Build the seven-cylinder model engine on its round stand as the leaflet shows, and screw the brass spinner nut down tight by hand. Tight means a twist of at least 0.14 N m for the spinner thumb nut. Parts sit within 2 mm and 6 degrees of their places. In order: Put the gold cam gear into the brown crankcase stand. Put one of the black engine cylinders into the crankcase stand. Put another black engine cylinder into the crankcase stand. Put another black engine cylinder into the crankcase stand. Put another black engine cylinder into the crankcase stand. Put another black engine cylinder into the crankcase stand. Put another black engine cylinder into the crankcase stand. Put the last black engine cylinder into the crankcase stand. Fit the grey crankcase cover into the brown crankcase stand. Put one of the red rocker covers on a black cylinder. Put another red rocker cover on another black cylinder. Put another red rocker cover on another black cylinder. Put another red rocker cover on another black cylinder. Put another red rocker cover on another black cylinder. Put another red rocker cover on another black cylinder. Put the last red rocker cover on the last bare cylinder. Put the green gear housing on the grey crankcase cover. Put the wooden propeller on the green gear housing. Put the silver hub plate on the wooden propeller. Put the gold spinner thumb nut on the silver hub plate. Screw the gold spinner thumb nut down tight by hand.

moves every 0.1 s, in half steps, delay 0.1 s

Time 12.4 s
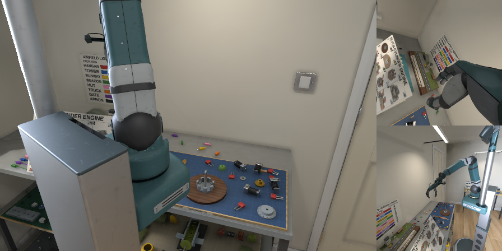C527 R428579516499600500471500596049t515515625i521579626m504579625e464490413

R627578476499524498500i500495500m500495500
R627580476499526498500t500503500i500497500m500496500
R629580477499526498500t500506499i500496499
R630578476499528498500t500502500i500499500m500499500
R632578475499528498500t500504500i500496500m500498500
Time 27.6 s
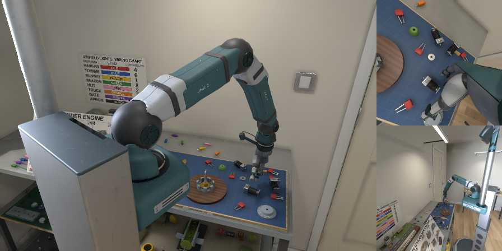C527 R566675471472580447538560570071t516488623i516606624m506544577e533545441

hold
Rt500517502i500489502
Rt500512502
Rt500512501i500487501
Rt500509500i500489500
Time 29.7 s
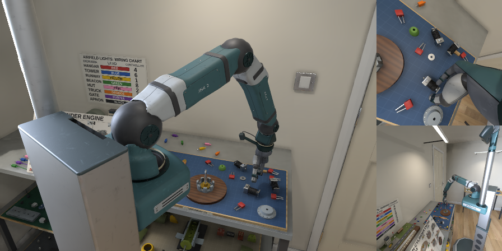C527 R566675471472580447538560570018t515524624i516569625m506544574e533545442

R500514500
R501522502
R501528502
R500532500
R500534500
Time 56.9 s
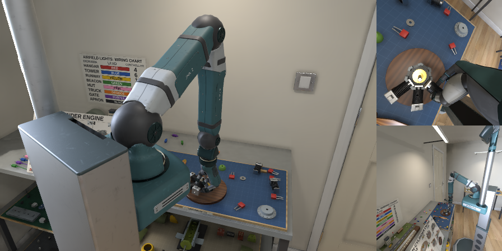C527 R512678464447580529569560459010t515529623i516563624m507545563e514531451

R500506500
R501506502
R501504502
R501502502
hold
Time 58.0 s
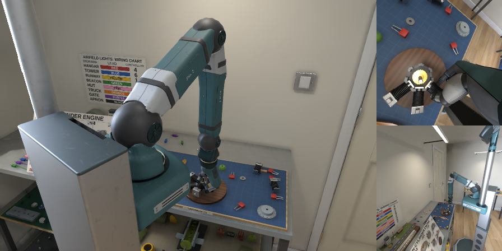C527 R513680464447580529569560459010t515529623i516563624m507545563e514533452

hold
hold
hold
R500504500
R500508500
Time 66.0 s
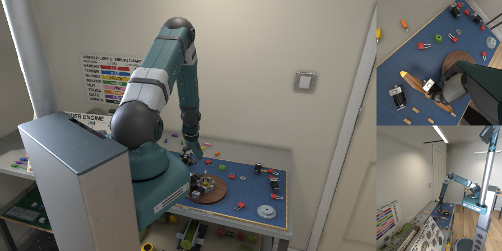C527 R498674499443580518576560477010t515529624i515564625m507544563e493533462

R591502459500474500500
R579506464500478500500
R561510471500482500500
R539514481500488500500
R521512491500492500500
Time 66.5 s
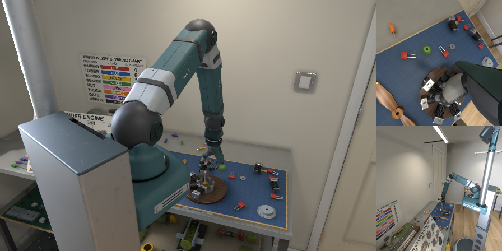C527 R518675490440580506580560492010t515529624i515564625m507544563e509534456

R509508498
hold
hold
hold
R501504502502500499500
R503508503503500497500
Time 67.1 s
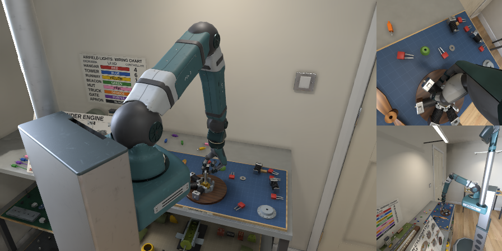C527 R520677489440580505580560494010t515529624i515564625m507544563e511536456

R503510503
R501510502502500499500
R500508497
hold
R499502496
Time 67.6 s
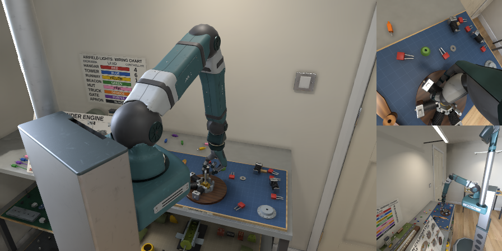C527 R520679490441581506580559495010t515529624i515564625m507544563e511538456

R500502497
hold
R500500497
R500502500
hold
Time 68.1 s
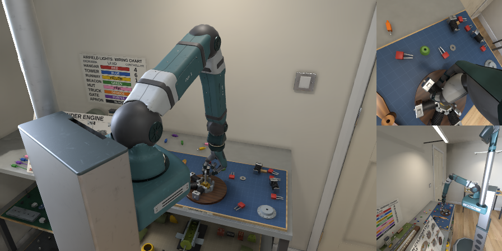C527 R520679489441581506580559495010t515529624i515564625m507544563e512538456

R500504500
R500504500
hold
hold
R500500500
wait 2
R500504500
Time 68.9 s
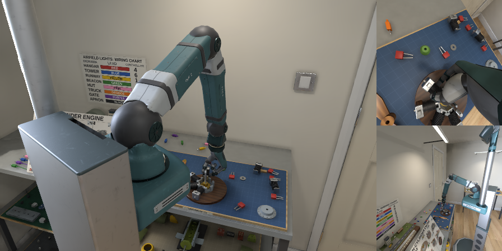C527 R520680489441581506580559495010t515529624i515564625m507544563e512539456

R500508500
R501510502
R501512502
R500512500
R502510499
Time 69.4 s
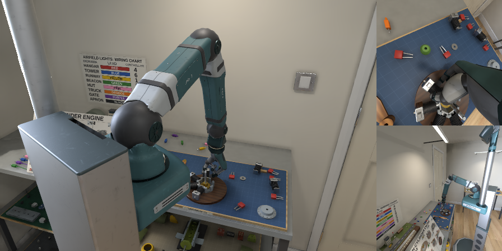C527 R520683489441580506580559495010t515529624i515564625m507544563e512540457

R502508499
R499506498
R500504500
hold
hold
hold
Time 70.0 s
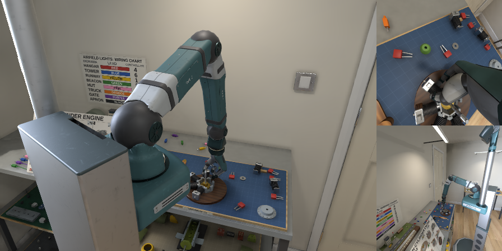C527 R520684489441581506580559495010t515529624i515563625m507544563e512542458

Rt501510497i502490497
Rt500501500i500500501
R500500500t500498500i500502500
Rt500496500i500504500
R499500498t500496500i500504500
hold
Rt500498500i500503500m500500501
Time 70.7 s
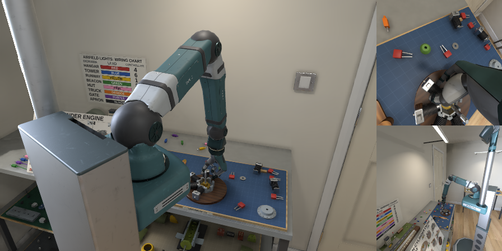C527 R520684489441581506580559495017t515524625i516567625m507544563e512542458

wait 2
Ri499503500
hold
Ri499503500
R500498500
R500496500i499503501
hold
R500498500i500501501
R500494500
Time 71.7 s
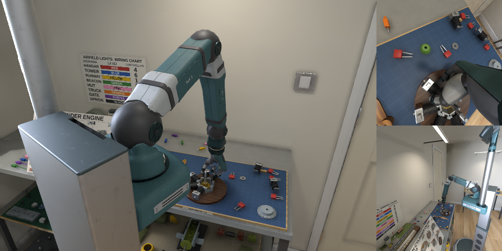C527 R520684489441581506580559495019t515523624i515570625m507544563e512542457

R500488500
R500476500500498500500i500499500m500499502
R498460501i500499500m500499506
R494450508500488500500i501500500
R484446518500472500500i500501500m499500506
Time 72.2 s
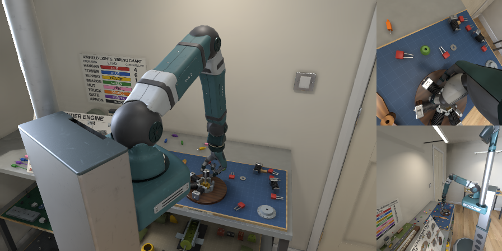C527 R520679489441581506580559496019t515523624i515570626m507543566e511537456

R471456531499450498500m499500502
R459470544497430500500m500500502
R446484554497412500500m500500502
R439494561499402498500
R434498562499398498500m500500502
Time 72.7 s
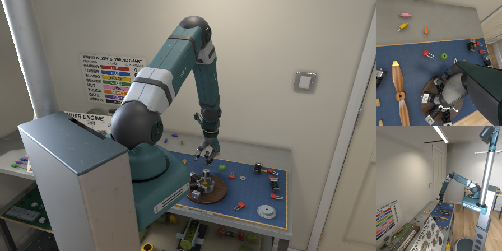C527 R512669497446581477573559534019t515523624i515571626m506543571e503532457

R433500560499396498500m500500502
R432500559499396498500
R429500555499396498500
R429500553499398498500m500501501
R429500553500398500500
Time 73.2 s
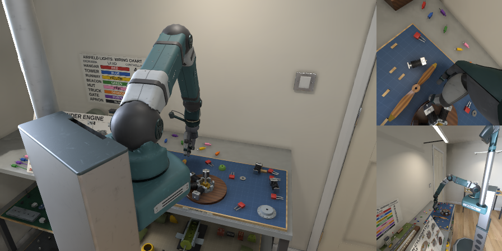C527 R496669511486580442518559578019t515523624i515571626m506543574e490539465

R433504547500402500500
R440512541500410500500
R453522534500428500500
R467532522500450500500
R482534512500470500500
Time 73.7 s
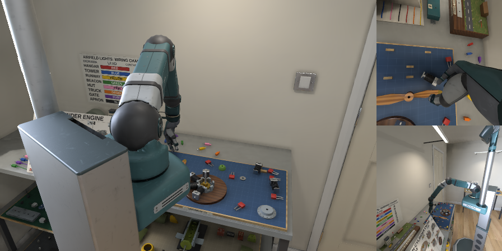C527 R482671522533580450456560567020t515523624i515571626m506544574e477548470

R493528504
R498518501
R500508500
R500502500
hold
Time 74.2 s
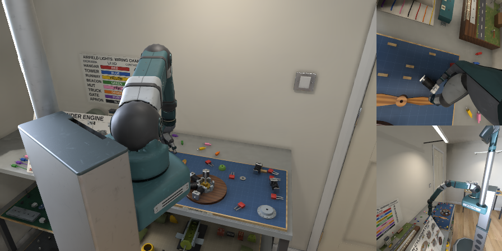C527 R480677524539580455448560560020t515523624i515571626m506544574e475554472

hold
R497506497500498500500
R495512494
R488522489500498500500
R486530486500498500500
R487536487
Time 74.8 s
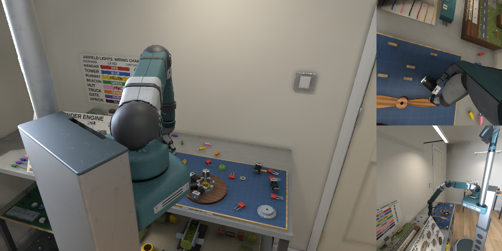C527 R479680523540580455447560560020t515523624i515571626m506544574e474555472

R492534494500498500500
R497528497
R500518500
R502510499
hold
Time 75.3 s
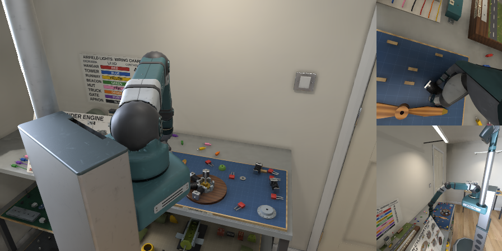C527 R476687522541580456446560559018t515523624i515569625m506544574e473561473

Ri500504501
hold
Rt500506500i499498501
R503506495t500511500
Rt500505500i500496500
R503506495t500501500i500497500
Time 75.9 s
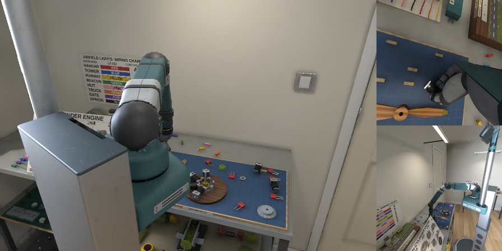C527 R476687522541580456446560559012t515527625i515565625m506544574e473561473

Rt501508498i501492498m500500499
Rt501516495i502486495m500500497
Rt502523493i503481493
R503496497t502522493m500500497
R503486497t502522493m500500497
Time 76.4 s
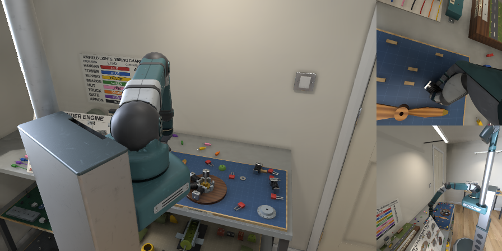C527 R477688522541580456446560559010t515528624i515563625m507544572e473561473

R503468497i503481493m500500497
R502448499m500500497
R500428500
R500414500500502500500m500500497
R505410496500506500500
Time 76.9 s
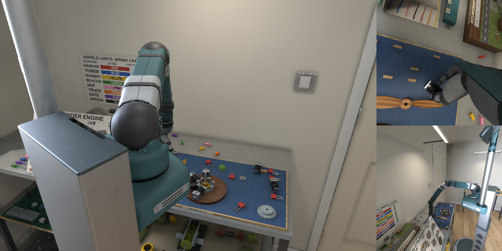C527 R477676521541580456446560559010t515529624i515563625m507544568e473552472

R513416487498512501500
R526434471497526500500m500500497
R540452457498540501500
R556474442500554500500
R567490430500566500500m500501499
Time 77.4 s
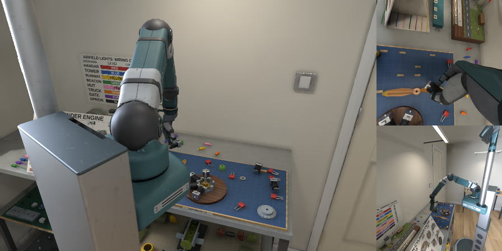C527 R483659514530580448460560570010t515529624i515563625m507544564e477535465

R573498425498574501500
R573500422498576501500
R572500420498578501500
R572500418500578500500
R574500416500580500500
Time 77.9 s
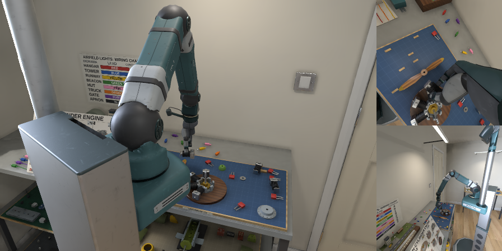C527 R499658494491580440512560579010t515529624i515563625m507545563e490525458

R575500415500582500500
R572500415498582501500
R570500415498582501500
R563508422500576500500
R555522432500566500500
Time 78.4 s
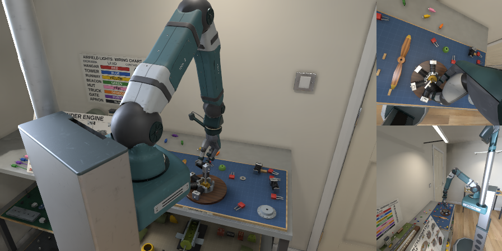C527 R516658474454580461561560551010t515529624i515563625m507545563e505519447

R539542450500548500500
R525558467500532500500
R511566486500516500500
R505564496
R502550499
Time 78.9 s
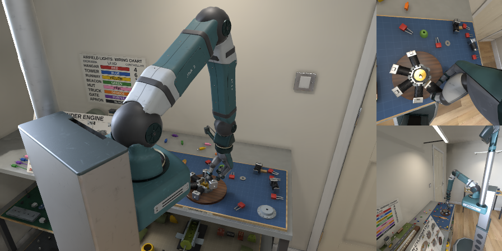C527 R523671465444580478574560528010t515529624i515563625m507545563e517525445

R500532500
R500514500
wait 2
R500500500
R500502500
R502504499502500499500
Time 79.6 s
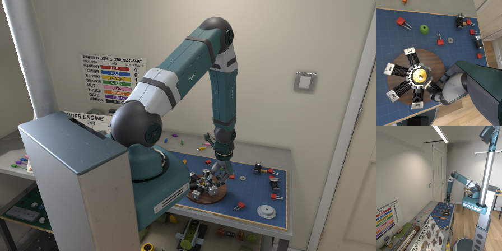C527 R523677465444580478574560529010t515529624i515563625m507545563e519532447

R504506499
R504506499502500499500
R502506499
R500506500
R500508500
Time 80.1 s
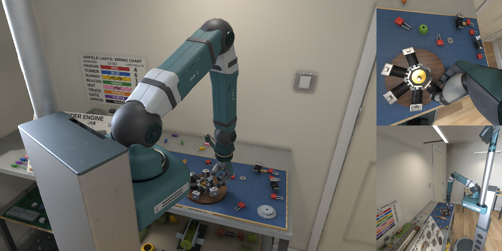C527 R524678465445581479575559529010t515529624i515563625m507545563e520533448

hold
R500504503500498500500
hold
R497502503
R500500503
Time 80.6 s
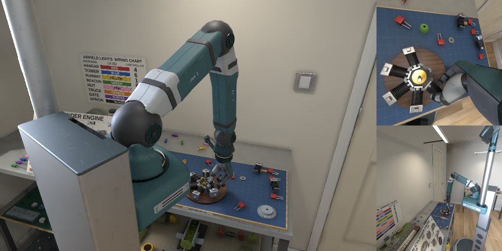C527 R524679465445581479575559530010t514529624i515563625m507545563e520534448

R500502503
R500502500
R502504499
R502504499
R500504500
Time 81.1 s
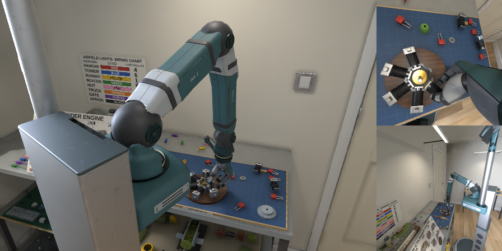C527 R524680465445580478575559530010t514529624i515563625m507545563e520535449

hold
R500502500
Rt504521493
hold
hold
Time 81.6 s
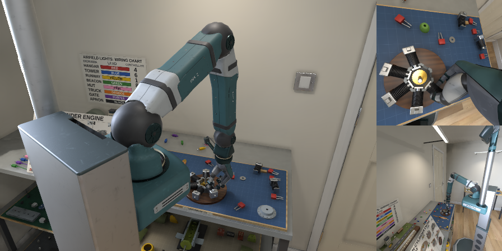C527 R524681465445580478575559530010t515529624i515563625m507545563e520535449

R500504500
R500508500
R500510500
R500510500
R500512500
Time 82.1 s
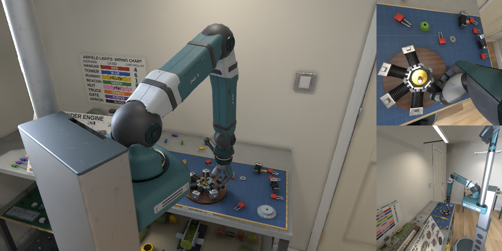C527 R524682465445580478575559530010t516529624i515563625m507545563e521537449

R500512500
R500508500
R500506500
hold
hold
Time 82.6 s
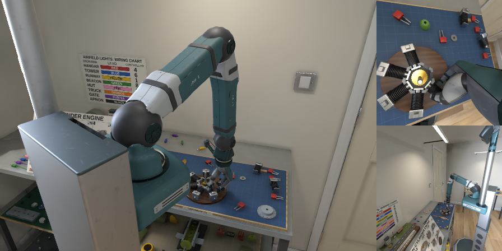C527 R524684465445581478575559530010t516529624i515563625m507545563e521539450

hold
Rt501511497i501491497
Rt500501500i500501500
Rt500498500i500502500
R500500500t500497500i500504500
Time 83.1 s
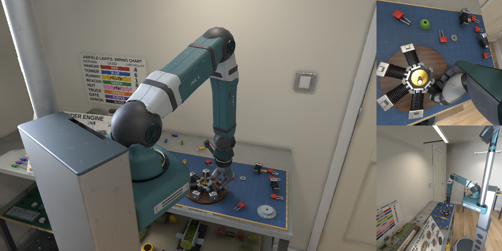C527 R524684465445581479575559530013t515526625i515564625m507545563e521539450

Rt500496499i500506500m500500502
Rt500496500i500506501m500499506
Rt500498500i500505501
Ri500506501m499500506
Rt500501500i499506501m499500502
Ri499507501m500500502
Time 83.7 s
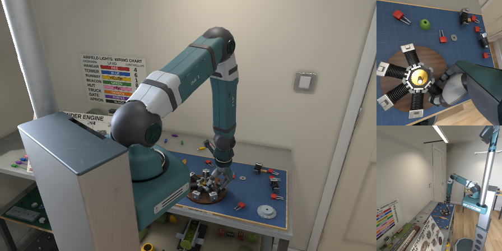C527 R524684465445581478575559530018t515522624i516567625m507544568e521539450

R501498502i499508501m500500502
Ri499509501
R500498500m500500502
Ri499508501m500500502
R501496502
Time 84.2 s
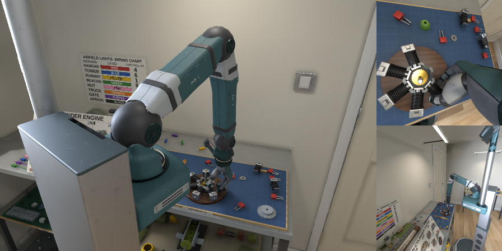C527 R524684465445581478575559530019t515523624i515570625m506544572e521538450

R501488502m500500502
R508478501500502500500i499506501
R520470502500506500500i499500500
R545468505500512500500i500495499
R576470510498518501500
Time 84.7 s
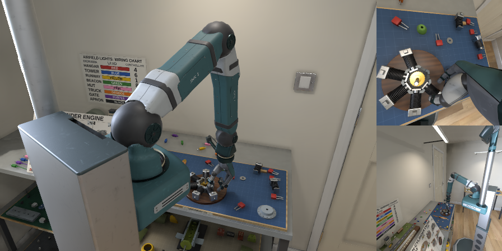C527 R526679466444581480576559528022t515523624i514576626m506544574e521535448

R608478515498524501500
R629488519500526500500
R642496518500528500500i500499500
R646498520500528500500
R644498522500526500500
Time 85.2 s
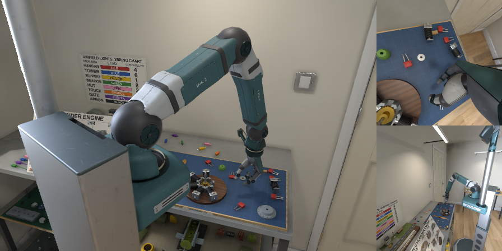C527 R556675470440580492579560510020t515523624i515572625m506544574e531537440

R641498521500522500500
R626504518500518500500
R605510515502514499500
R573514510502510499500
R542514507502506499500
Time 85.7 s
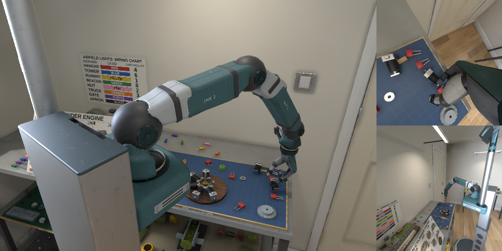C527 R588676475439580502579561497020t515523624i515572625m506544574e542555435

R518512503
R504506502502502499500
hold
hold
R500500500
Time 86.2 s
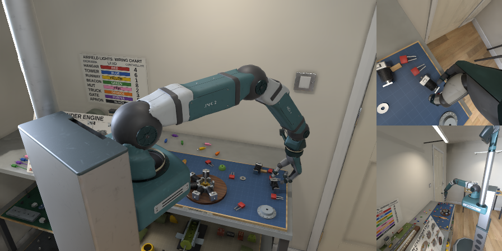C527 R592678475440580504580560495020t515523624i515572625m506544574e543561434

R501504502
R501508504500498500500
R501516507
R500526510500496500500
R500534510
R502536509
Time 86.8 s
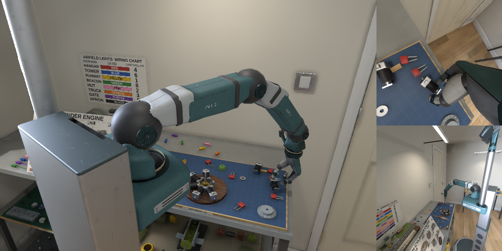C527 R592681477440580503580560496020t515523624i515572625m506544574e543565435

R501530504
R500522500
R500512500
hold
Ri500502501
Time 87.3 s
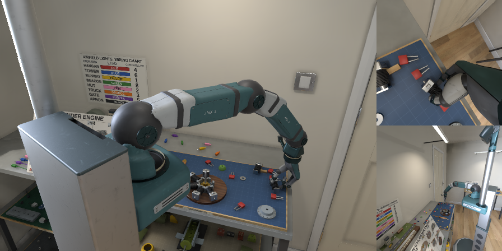C527 R592687478440580503580560497019t515523624i515569625m506544574e543572435

Ri500503501
hold
R494506499t500510500i500492501
R494508499t500505499i500497500m500500499
Rt501512497i502490497m500500497
Rt502519494i503484494
Rt502521494i503483494m500500497
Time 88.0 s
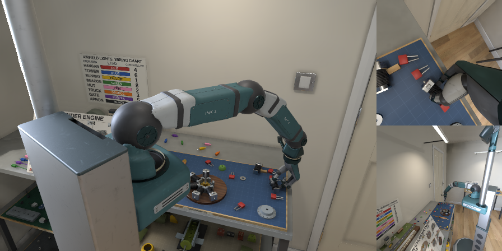C527 R592688478440580503580560497012t515527624i515564625m506544573e543573436

Rm500500497
R497500500m500500497
R497494500t502519494m500500497
R496480501m500500497
R496460501
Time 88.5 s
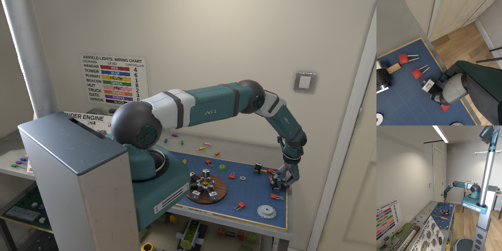C527 R592687478440580502580560497010t515529624i516563624m507544569e543572436

R487448500500504500500m500500497
R474446500500514500500
R452456501500524500500m500500497
R430470503500534500500
R412484503500540500500
